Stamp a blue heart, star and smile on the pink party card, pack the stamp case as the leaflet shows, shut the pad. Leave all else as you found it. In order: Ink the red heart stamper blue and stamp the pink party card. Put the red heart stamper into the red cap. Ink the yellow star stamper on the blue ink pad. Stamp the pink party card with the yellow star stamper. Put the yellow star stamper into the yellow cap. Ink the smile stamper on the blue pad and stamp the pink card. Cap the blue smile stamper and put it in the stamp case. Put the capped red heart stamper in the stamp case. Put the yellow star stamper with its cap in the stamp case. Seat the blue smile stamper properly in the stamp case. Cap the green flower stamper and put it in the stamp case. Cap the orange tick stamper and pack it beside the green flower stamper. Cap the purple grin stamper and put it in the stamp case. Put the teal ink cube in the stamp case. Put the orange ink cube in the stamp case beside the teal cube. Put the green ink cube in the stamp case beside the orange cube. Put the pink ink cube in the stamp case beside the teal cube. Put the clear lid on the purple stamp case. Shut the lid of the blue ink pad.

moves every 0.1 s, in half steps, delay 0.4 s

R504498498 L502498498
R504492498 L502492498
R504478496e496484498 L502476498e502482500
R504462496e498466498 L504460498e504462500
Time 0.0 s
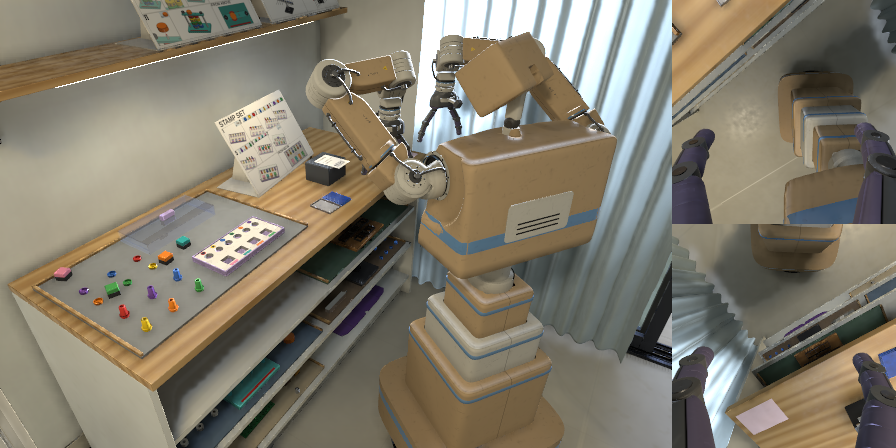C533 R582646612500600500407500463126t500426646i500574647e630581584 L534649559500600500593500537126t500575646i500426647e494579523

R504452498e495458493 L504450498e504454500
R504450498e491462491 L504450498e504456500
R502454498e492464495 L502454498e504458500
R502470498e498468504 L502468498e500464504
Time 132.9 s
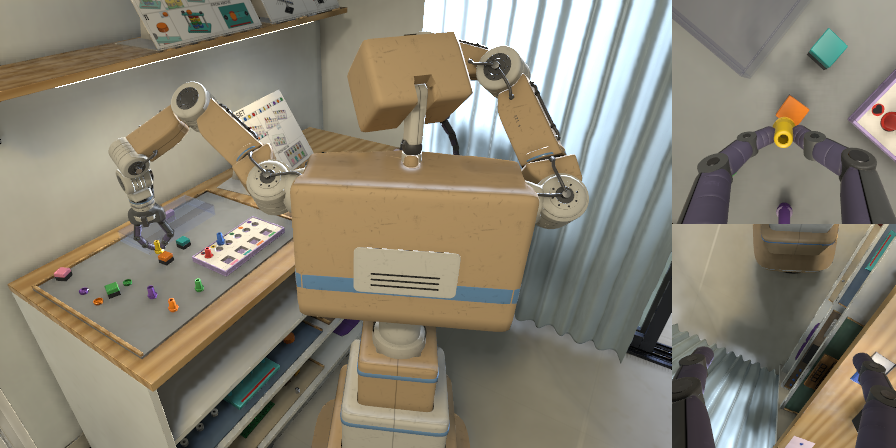C533 R560632546500600500401500514126t500426646i500574647e586568498 L375687520496598518599501516011t500514645i500486646e423586518

L586490527498508500500
L568490521500506498500
L545492513500504498500
L524496504
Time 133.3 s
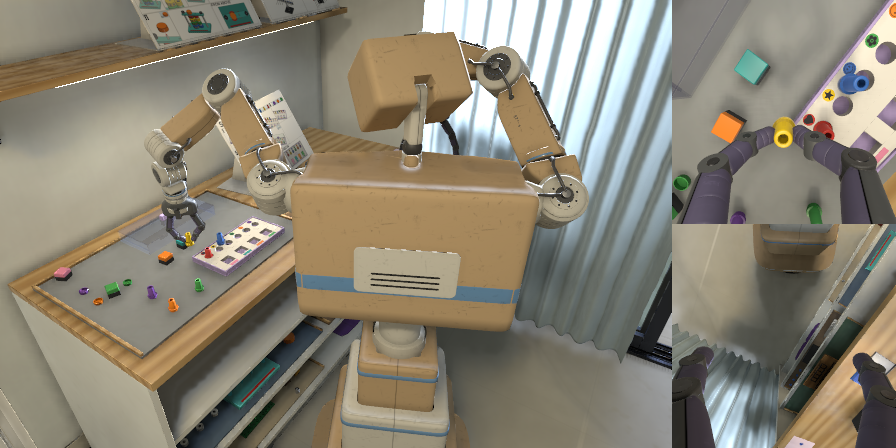C533 R560632546500600500401500514126t500426646i500574647e586568498 L398686528497598518600502507011t500514645i500486646e440582525

hold
hold
hold
L500512498
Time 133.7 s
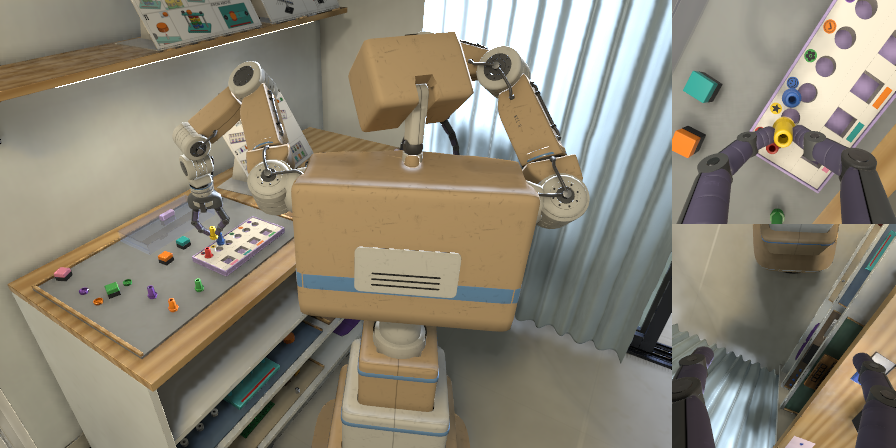C533 R560632546500600500401500514126t500426646i500574647e586568498 L408685531498598518600501504011t500514645i500486646e450580527

L502530496500502502500
L502540496
L502540496500500502500
L502530496
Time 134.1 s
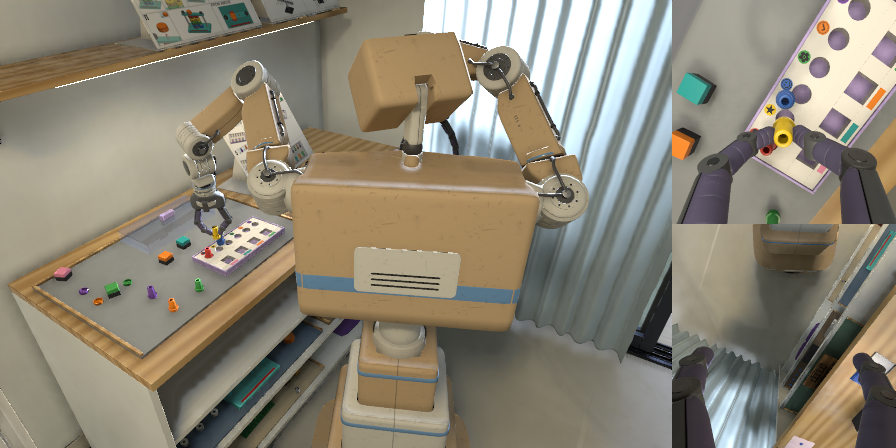C533 R560632546500600500401500514126t500426646i500574647e586568498 L408686531498598518600501504011t500514645i500486646e450581528

L500522496502500502500
L500516496
L502512496
L502506498
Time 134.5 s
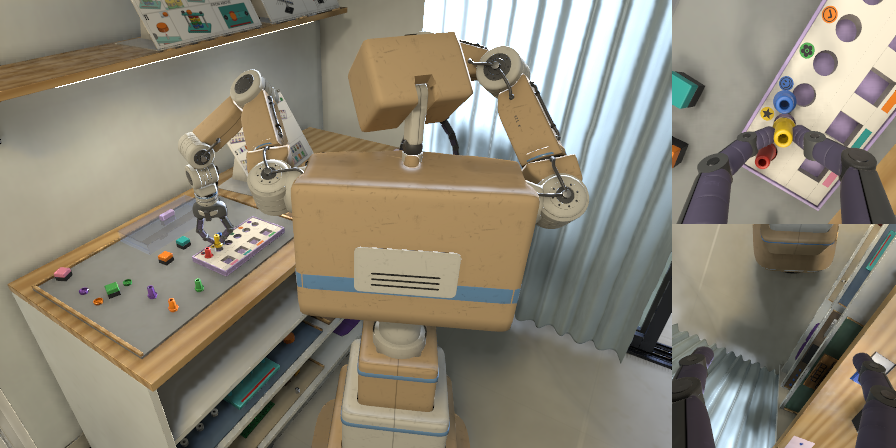C533 R560632546500600500401500514126t500426646i500574647e586568498 L408695531497599517600502504011t500514645i500486646e448588531

hold
hold
L500498498
hold
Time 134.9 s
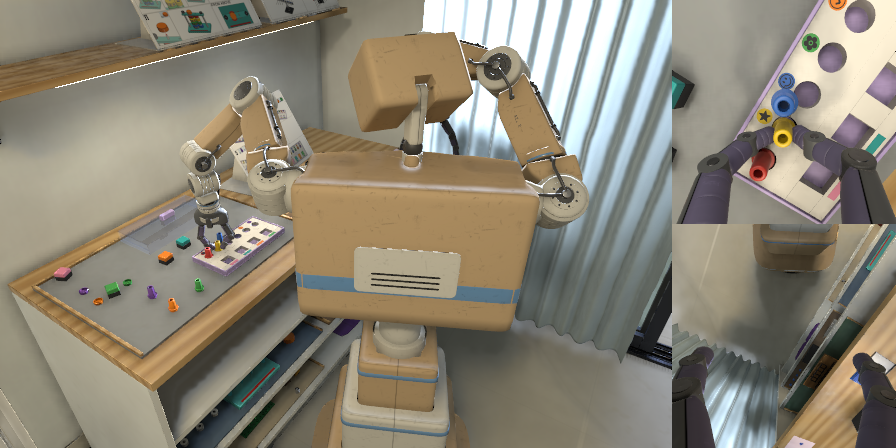C533 R560632546500600500401500514126t500426646i500574647e586568498 L408697531497598518600503504010t500513645i500486646e447591531

hold
hold
L502496498500500500500
hold
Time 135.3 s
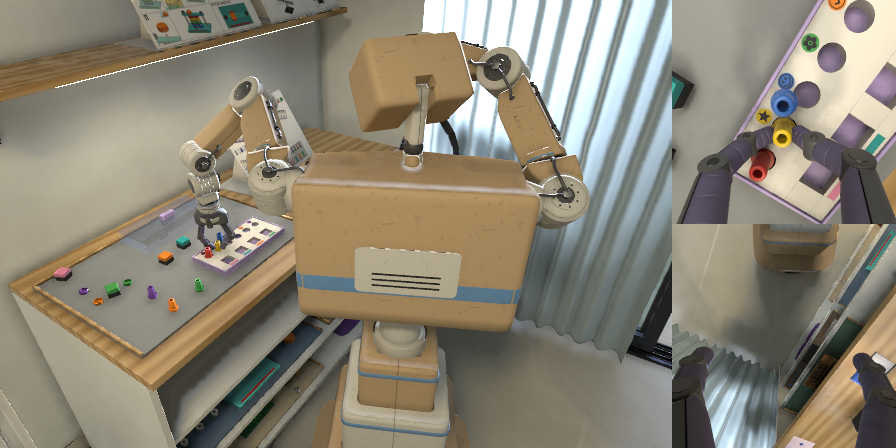C533 R560632546500600500401500514126t500426646i500574647e586568498 L408697531497598518600502504011t500513645i500486646e447591531

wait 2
Lt500486494i500522490
Lt500493497i500511496
Lt500501500i500500501
Lt500502500i500498500
Lt500504500i500496499
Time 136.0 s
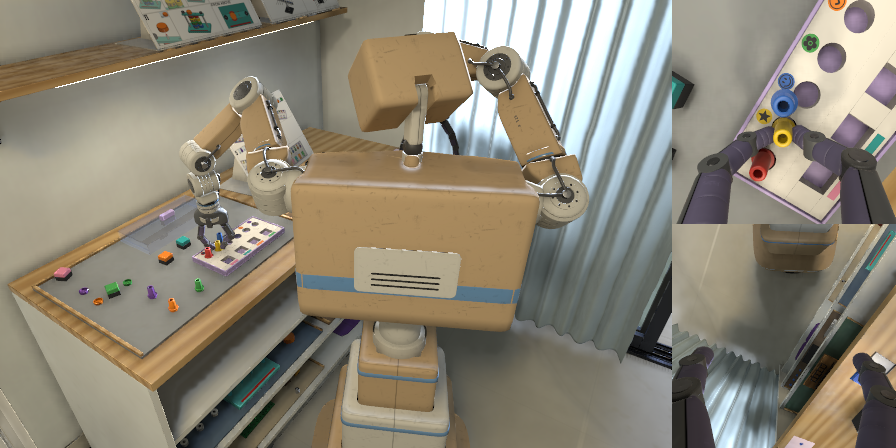C533 R560632546500600500401500514126t500426646i500574647e586568498 L408697531497598518600502504011t500514645i500486646e447590531

Lt500506500i500494499
Lt500507501i500494500
Lt500507501
Lt500506501i500498501
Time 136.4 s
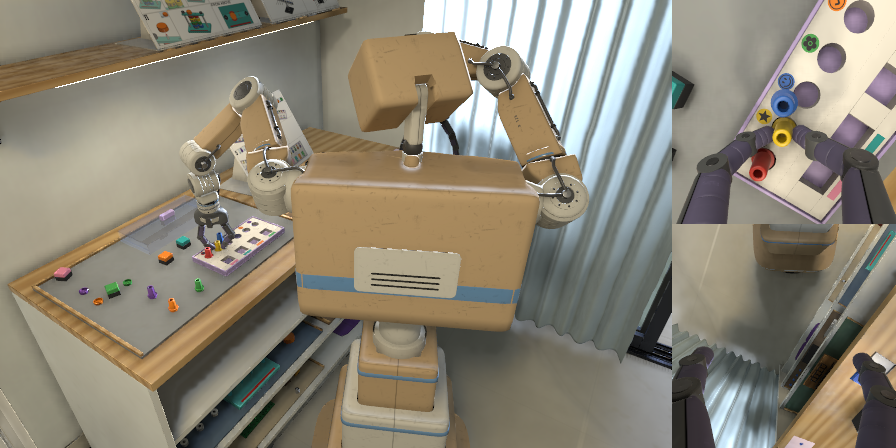C533 R560632546500600500401500514126t500426646i500574647e586568498 L408697531497598518600502504016t500516645i500484647e447590531

L500492498
L500482498
L502474498t500499500i500501500
L502470498i500499500
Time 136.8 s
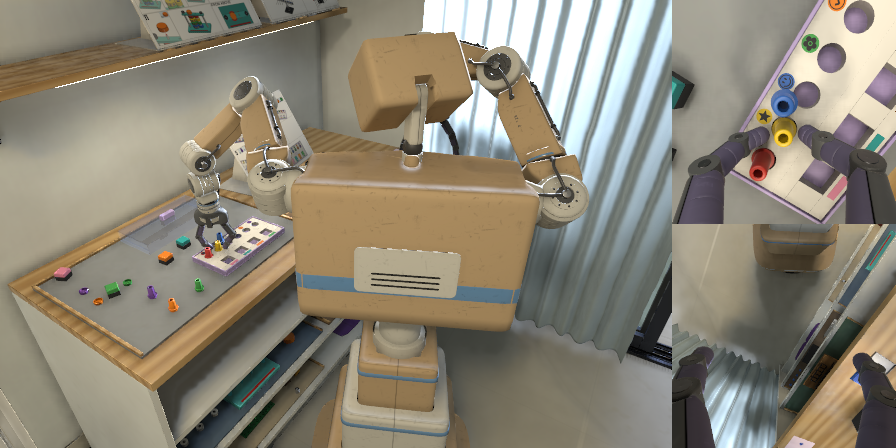C533 R560632546500600500401500514126t500426646i500574647e586568498 L408697531497598518600502504028t500523646i500478647e447590531

L502464504
L501456512500500498500
L502458518t500501500i500498500
L502470516500500496500
